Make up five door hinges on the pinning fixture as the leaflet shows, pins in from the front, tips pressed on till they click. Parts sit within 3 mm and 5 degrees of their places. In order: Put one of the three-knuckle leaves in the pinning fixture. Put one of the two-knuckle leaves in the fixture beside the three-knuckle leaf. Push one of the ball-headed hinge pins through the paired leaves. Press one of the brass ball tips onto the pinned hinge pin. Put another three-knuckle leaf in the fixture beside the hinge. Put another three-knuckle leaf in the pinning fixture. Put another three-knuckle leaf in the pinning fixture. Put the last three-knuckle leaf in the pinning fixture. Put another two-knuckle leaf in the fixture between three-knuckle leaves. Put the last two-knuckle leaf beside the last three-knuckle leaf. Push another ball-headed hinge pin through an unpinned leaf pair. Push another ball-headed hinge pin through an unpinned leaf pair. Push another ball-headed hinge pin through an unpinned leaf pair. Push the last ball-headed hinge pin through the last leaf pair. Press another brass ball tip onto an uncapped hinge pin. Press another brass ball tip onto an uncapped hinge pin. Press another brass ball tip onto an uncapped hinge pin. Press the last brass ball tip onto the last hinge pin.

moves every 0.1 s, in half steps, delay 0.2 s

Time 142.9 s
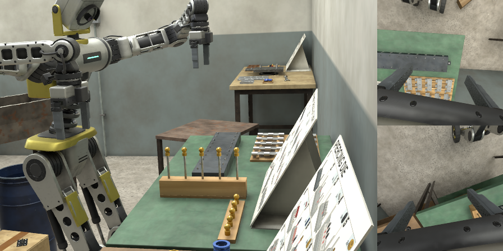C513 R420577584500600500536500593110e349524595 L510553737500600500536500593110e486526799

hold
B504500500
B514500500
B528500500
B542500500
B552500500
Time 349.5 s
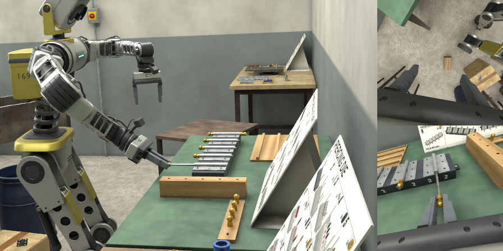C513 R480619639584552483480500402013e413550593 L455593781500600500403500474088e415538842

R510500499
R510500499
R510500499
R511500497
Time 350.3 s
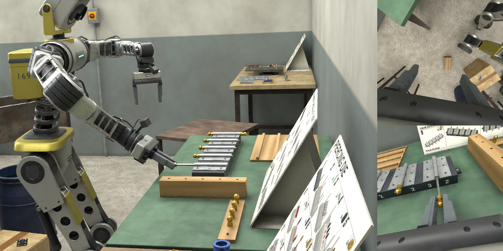C513 R485619639584552482480500402013e414550593 L455593781500600500403500474088e415538842

R511498497
R511500497
R511500497
R510500499
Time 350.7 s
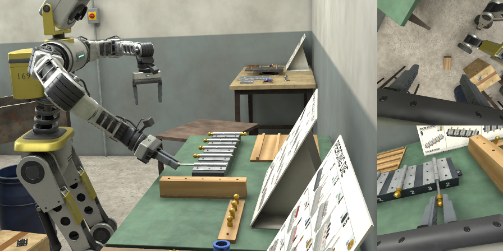C513 R487619638584552482480500402013e415550594 L455593781500600500403500474088e415538842

R510500499
R511500497
R511500497
R510500499
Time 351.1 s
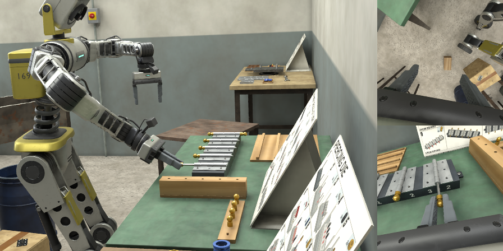C513 R489619638584552482480500402013e416550594 L455593781500600500403500474088e415538842

R510500499
R511500497
R511500497
R510500499
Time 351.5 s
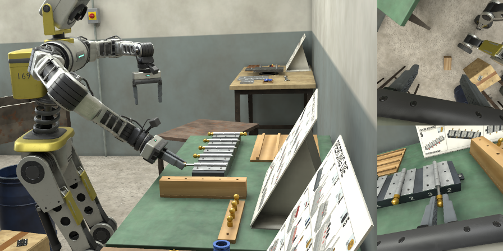C513 R492619637584552482480500402013e417550594 L455593781500600500403500474088e415538842

R510500499
R511500497
R511498497
R511498497e507492501
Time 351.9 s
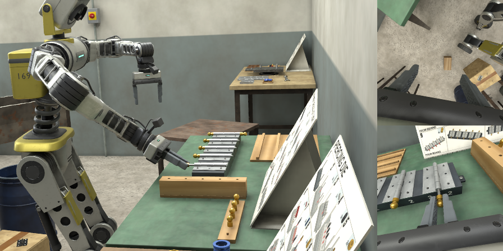C513 R494619637584552482480500402013e418550595 L455593781500600500403500474088e415538842

R511500497
R511500497
R511500497
R508500497
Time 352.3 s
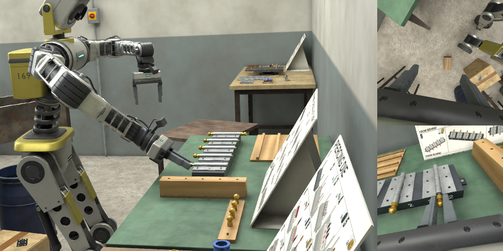C513 R497619636584552482480500402013e419549595 L455593781500600500403500474088e415538842

R507500499
R507498499
R508498497
hold
